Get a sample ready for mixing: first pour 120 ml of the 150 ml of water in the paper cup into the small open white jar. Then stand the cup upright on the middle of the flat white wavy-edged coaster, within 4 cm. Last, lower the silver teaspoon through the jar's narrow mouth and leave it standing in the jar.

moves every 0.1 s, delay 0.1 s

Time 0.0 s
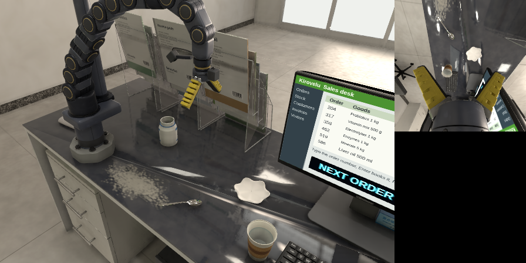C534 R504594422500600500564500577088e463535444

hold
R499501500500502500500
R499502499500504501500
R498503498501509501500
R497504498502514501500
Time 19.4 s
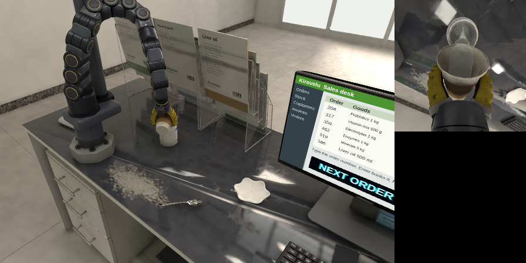C534 R470647480500599517600501493054e456560498

hold
hold
hold
hold
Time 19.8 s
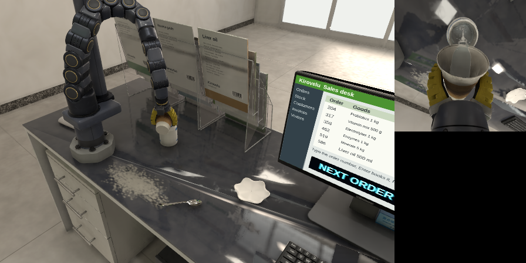C534 R470647479500599517600501493054e457560498

hold
R500501499503500500500
R500502498506500499500
R500503498512500499500
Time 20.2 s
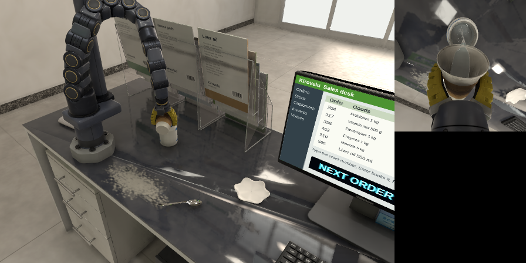C534 R470647479501598519600501493054e458560495

R500505499517500499500e514507465
R499506499519500499500e515511462
R499505498519500499500e513512461
R500504499519500498500e512513460
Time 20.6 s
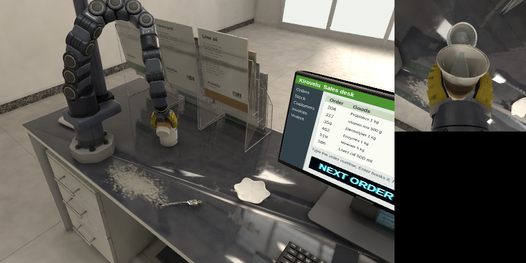C534 R470649479502592539600501494054e462562484

R500504500519500498500e510515461
R501502501519500499500e508516463
R501501501519500499500e507517464
R499501499519500499500e505519463
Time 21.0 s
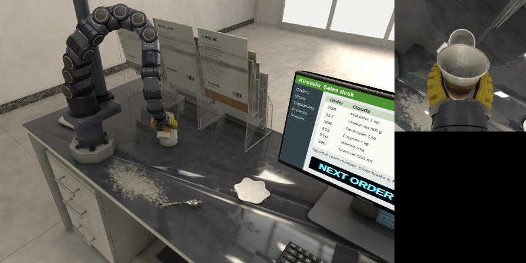C534 R471651479504577563600500494054e467568468

R500500498518500498500
R500500497512500499500
R499499496507500500500
R499498494507500500500
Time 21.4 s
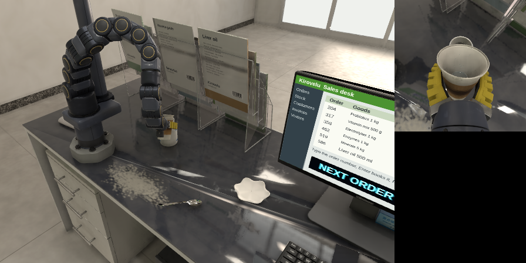C534 R470651478505559581600500494054e468576452

R500497492510501499500
R504497488514502499500
R508498485516505499500
R516500480514509498500
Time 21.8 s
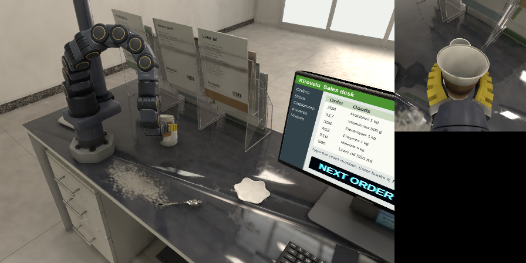C534 R471649474507544589600500492054e466582438

R524502477512514498500
R534503473509519497500
R540505472507523497500
R545506471506525498500
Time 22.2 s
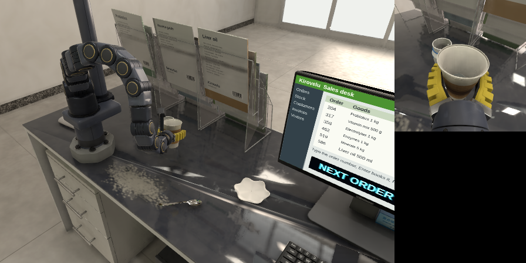C534 R481650465525530592597500474054e462588424

R547506471506526497500
R548506470504526497500
R547507470503526497500
R548506470503527497500
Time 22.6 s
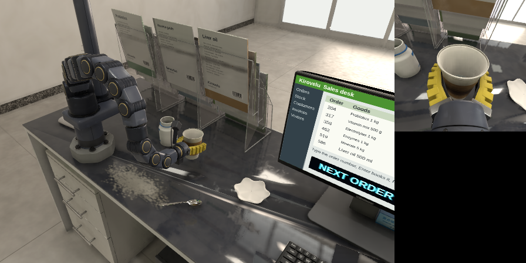C534 R501653452558521579581500441054e460596414

R549506471503527497500
R549506471502527497500
R549506471501527497500
R548506472501526497500
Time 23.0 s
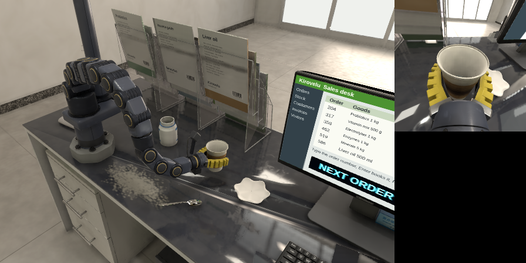C534 R521656439584514551552500415054e463603414

R546508474501525498500
R541511478500521499500
R535513483500517499500
R526515490500512499500
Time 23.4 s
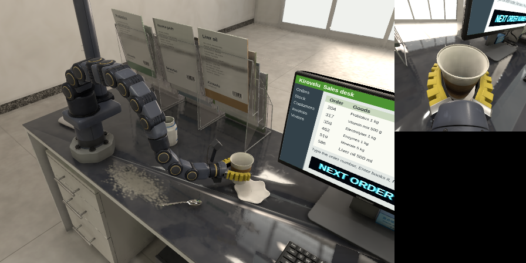C534 R540660427597511520520500402054e472610422

R518515495500508500500
R510513499e506514505
R505510502500501500500
R502504501
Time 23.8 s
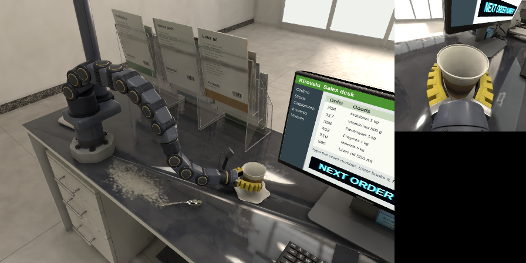C534 R548667423599511507507500400054e477618427

R502501501
hold
R500501501
hold
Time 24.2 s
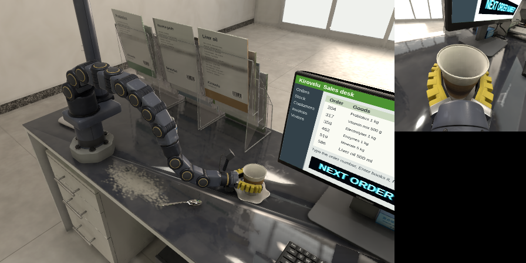C534 R549668424599510507507500400054e477620428

hold
R501501501500500500528
hold
hold
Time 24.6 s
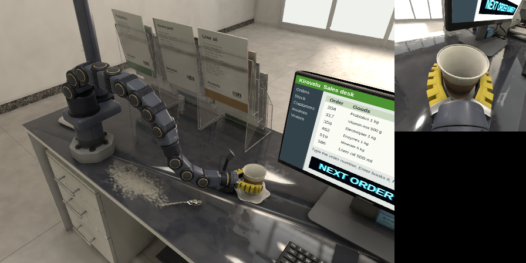C534 R549668424599511507507500400064e477620428

hold
hold
R500500500
hold
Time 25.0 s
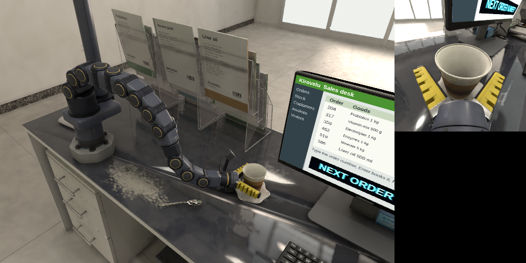C534 R549668424599510507507500400088e477620428

hold
hold
R496499500
R491499500
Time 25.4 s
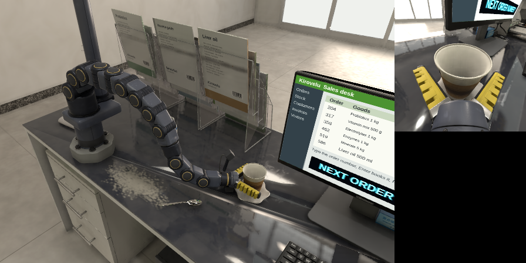C534 R549668424599510507507500400088e477620428

R483500499500499500500
R475500498
R467499497500496502500
R463497497499491504496
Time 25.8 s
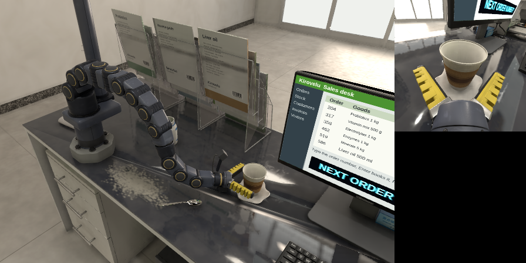C534 R542668424599511508508500400088e474618425

R461496498499485507500
R464494498498481509494
R467493499497476510500
R469494500495473512496
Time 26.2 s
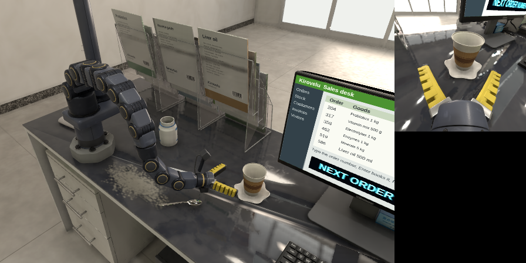C534 R524665423593521530531500405081e461608410

R470494499493472512500
R471494499493472511495
R472495500492472511500
R473497500490472510496
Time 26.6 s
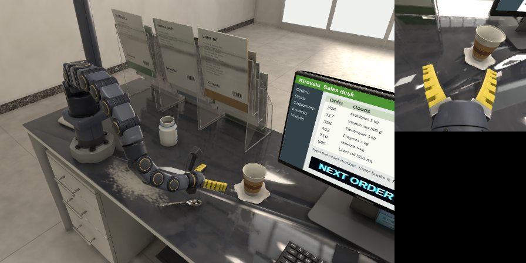C534 R513663423573537558563499422074e456602404

R475497500489472508500
R476497500489472507495
R478498499488472507500
R480497499488472505495
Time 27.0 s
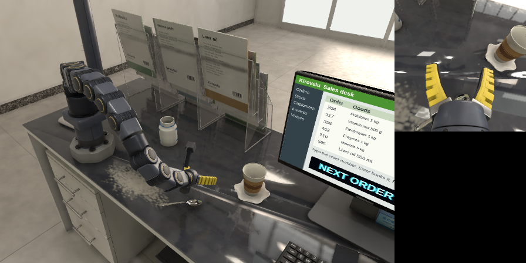C534 R501661422534558574591499458067e457596402

R482498499487472503500
R483499499487472502495
R485500497487472501500
R485501497487472500495
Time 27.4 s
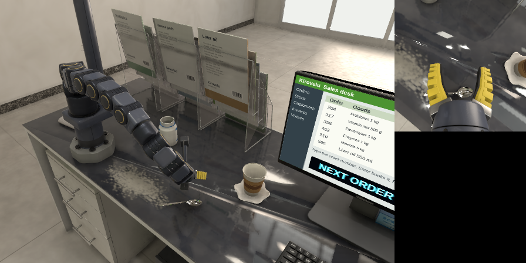C534 R494661422505571570600500494061e461593404

R487502496487472498500
R489502495487472496495e505494517
R491502495488472495500
R491503495488472494494
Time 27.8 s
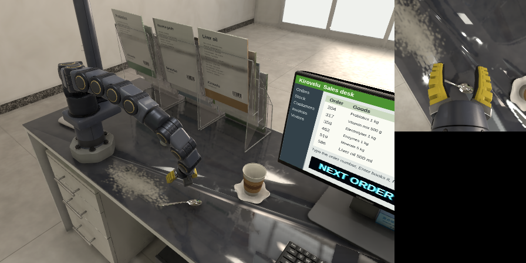C534 R488661420481583552594500535054e464590411

R492505494489473493500
R494506492490473492495e502490522
R495505492491472491500e506485525
R495505492492472490495e508483527
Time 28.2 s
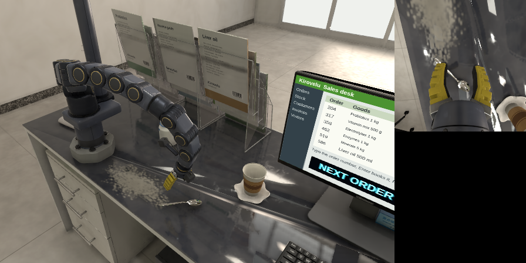C534 R485663417474593527572500570046e465586420

R497505490492472489500e507485525
R498506491493472488495e504490521
R498507491495473488500e500494516
R498507490496474489496
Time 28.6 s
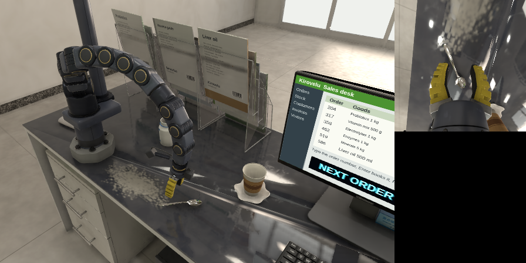C534 R484666413483598507538500593040e468580430

R499505491498477490500
R498505493499482491497
R499503495499488494500
R499502497499492497500
